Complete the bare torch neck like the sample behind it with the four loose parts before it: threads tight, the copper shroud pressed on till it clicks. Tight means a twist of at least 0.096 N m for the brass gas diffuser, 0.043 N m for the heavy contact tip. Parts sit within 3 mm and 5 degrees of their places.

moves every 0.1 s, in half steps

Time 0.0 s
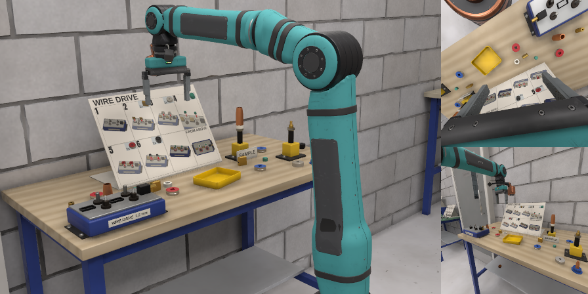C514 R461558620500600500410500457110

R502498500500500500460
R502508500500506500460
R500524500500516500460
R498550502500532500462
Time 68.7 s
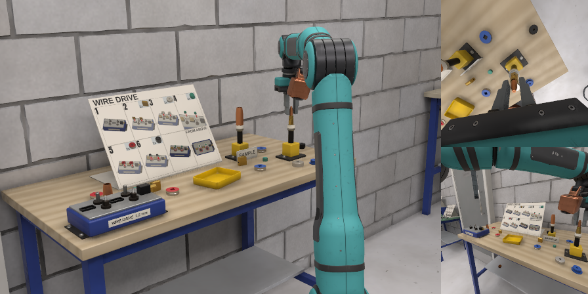C514 R563584694500600500596500529021

R497496496500380500500
R497498496500364500500
R499496496500358500500
R500496498502356500500
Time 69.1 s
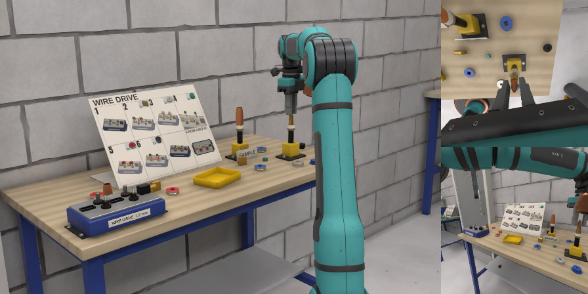C514 R563584694500600500557500582021

R500496498502356500500
R500498498502358500500
R500498498500358500500
R500498498500358500500
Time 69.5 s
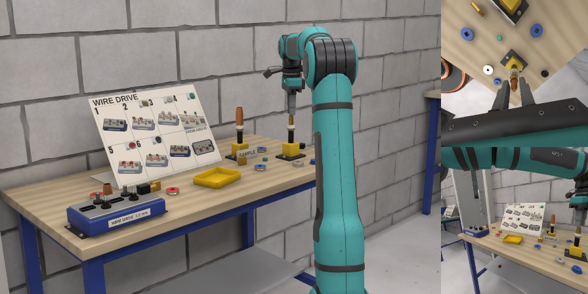C514 R563584694500600500483500598021

R498496498500356500500
R497496496502356500500
R497496496502356500500
R499498496502356500500
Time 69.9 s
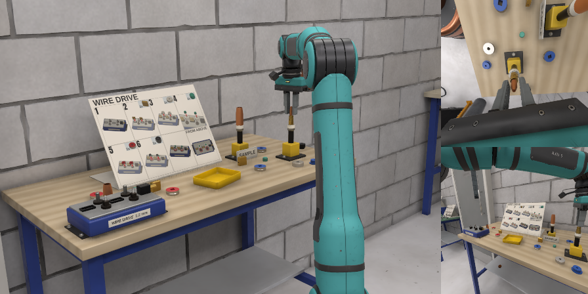C514 R562584694500600500418500558021

R500498498500358500500
R500498498500358500500
R500496498500358500500
R499496496500356502500
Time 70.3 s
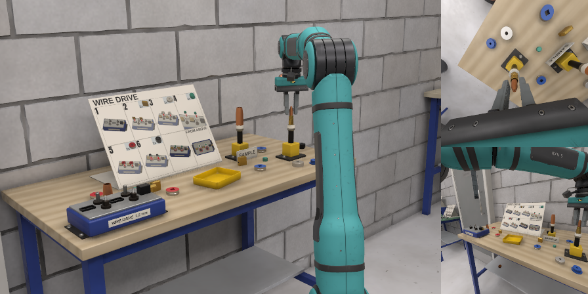C514 R563584694500600500401500484021

R499496496500356502500
R499498496500356502500
R500498498500356500500
R500498498500356500500
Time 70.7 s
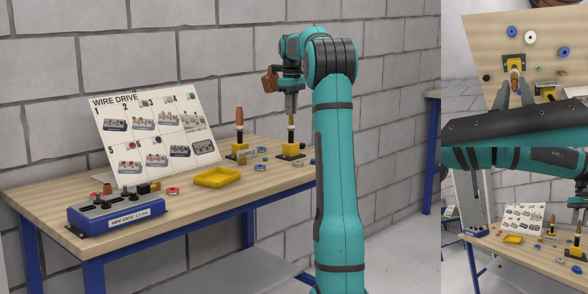C514 R563584694499600500441500419021

R500496498500358500500
R500496498500358500500
R499496496500358500500
R499498496500360500500
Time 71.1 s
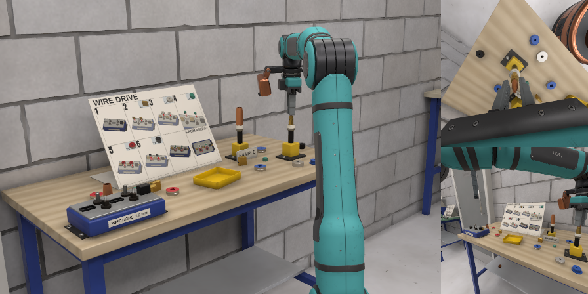C514 R563584694500600500515500401021

R499498496500382500500
R500498498500410500500
R500496498500446500500
hold
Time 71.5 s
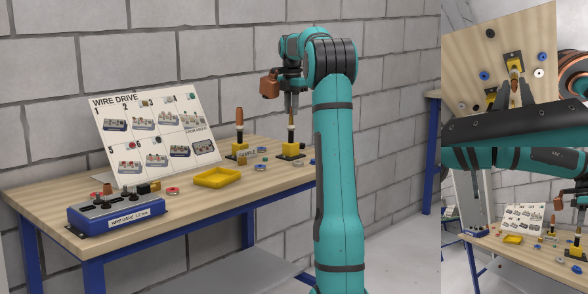C514 R563584694500600500565500424021

hold
R498498498500498500479
hold
hold
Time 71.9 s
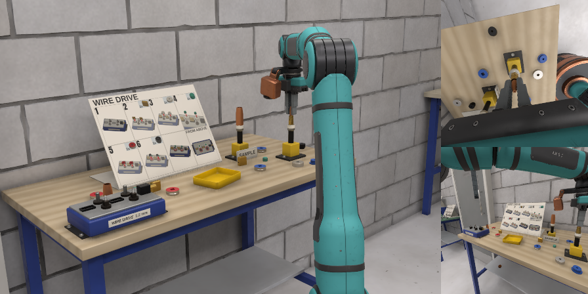C514 R563584694500600500568500427011

hold
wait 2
R499498496500524500500
R499498496500550500500
R499498496500588500500
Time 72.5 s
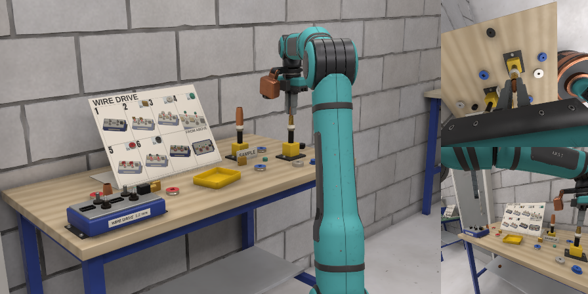C514 R563584694500600500561500421010

R498498498500616500500
R498498498500636500500
R498496498500644500500
R498496498500648500500
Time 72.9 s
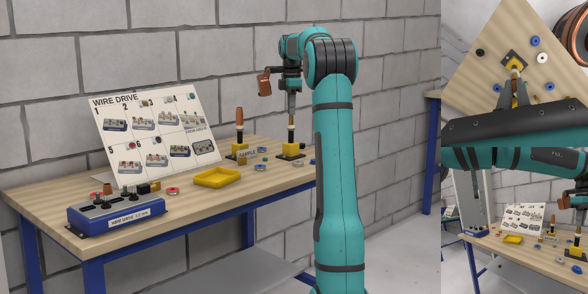C514 R563584694500600500499500400010

R498496498500648500500
R498496498500648500500
R498496498500648500500
R498496498500650500500
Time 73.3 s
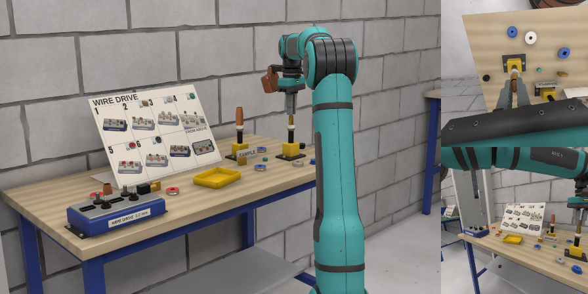C514 R563584694500600500427500431010

R498496500500650500500
R498496500500650500500
R500496500500648500500
R500496500500648500500
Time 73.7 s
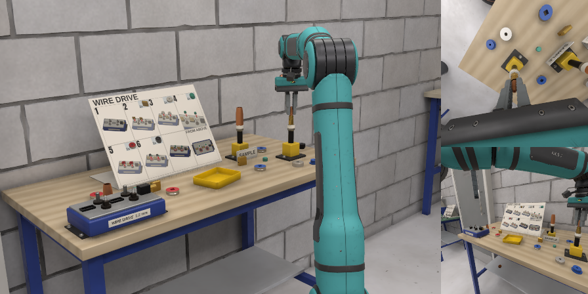C514 R563584694500600500400500506010

R500496500500648500500
R500496500502650500500
R500496500502650500500
R500496500502650500500
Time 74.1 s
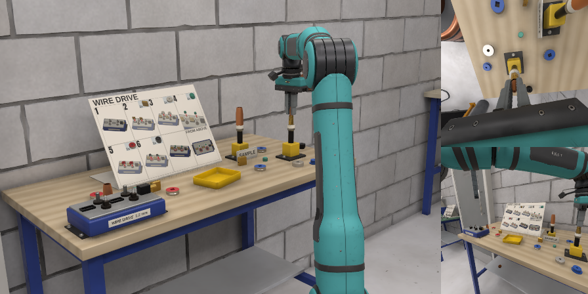C514 R562584694500600500435500576010

R500496500500648500500
R500496500500648500500
R500496498500648500500
R500496498500648498500
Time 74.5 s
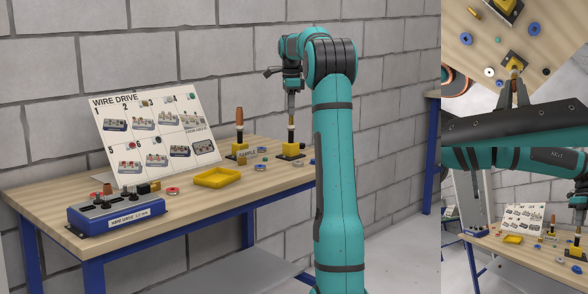C514 R562584694500600500510500599010

R502496498500648498500
R502496498500650498500
R502496498500644500500
R502496498500622500500
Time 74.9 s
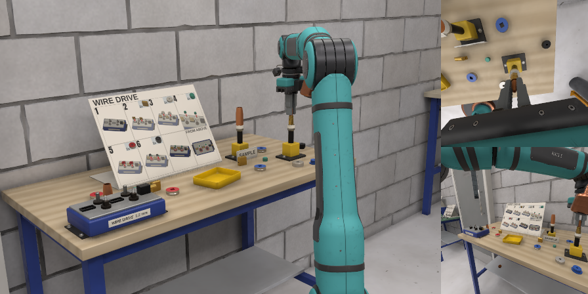C514 R562584694500600500579500562011

R500496498500592500510
R500496498500556498500
hold
hold
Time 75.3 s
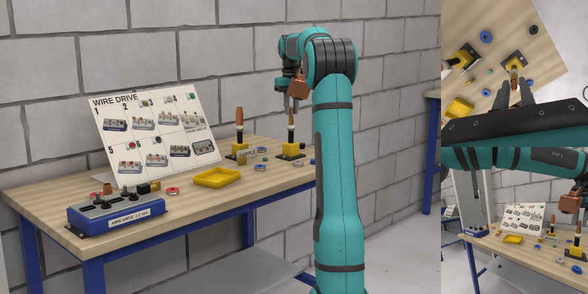C514 R563584694500600500597500525021

R499496496500496500500
R499496496500456500500
R499496496500414500500
R500498498500380500500
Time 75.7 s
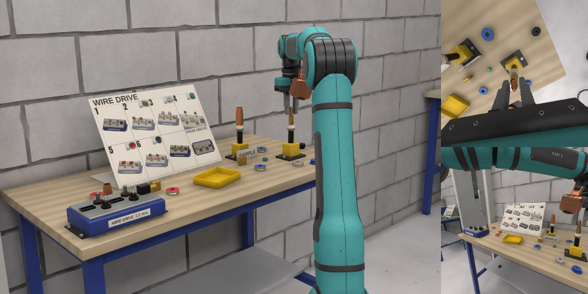C514 R563584694501600500591500540021

R500498498500364500500
R500498498500358500500
R500496498500356500500
R499496496500356500500
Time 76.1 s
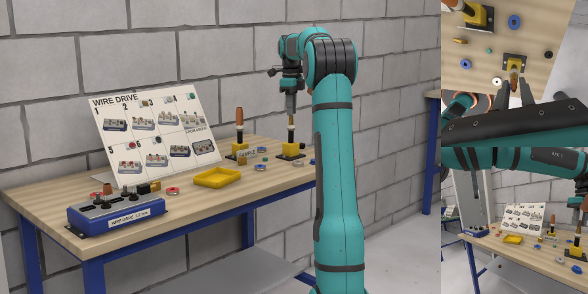C514 R563584694500600500539500592021

R497496496502358500500
R497498496502358500500
R498496498502358500500
R500498498500356500500
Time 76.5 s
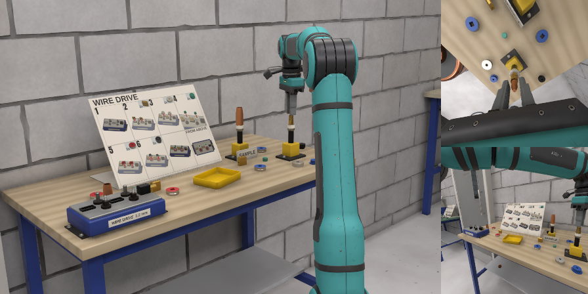C514 R563584694500600500464500593021

R500498498500356500500
R500498498500356500500
R499496496500356502500
R499496496500356502500
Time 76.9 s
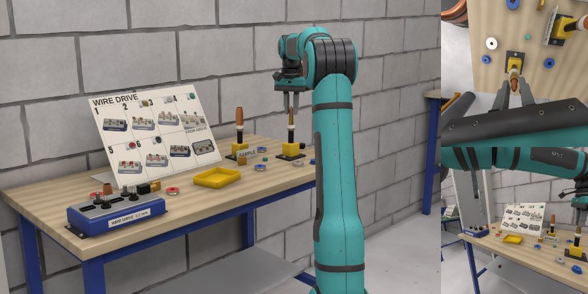C514 R563584694500600500409500541021

R499496496500358502500
R500496498500358500500
R500496498502358500500
R500498498500356500500
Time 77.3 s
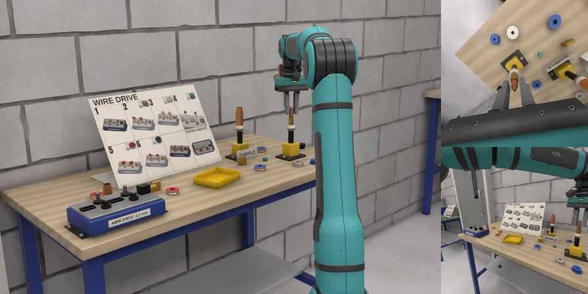C514 R563584694500600500406500465021

R499498496500356500500
R499498496500356500500
R498498498500356502500
R500496498500358502500
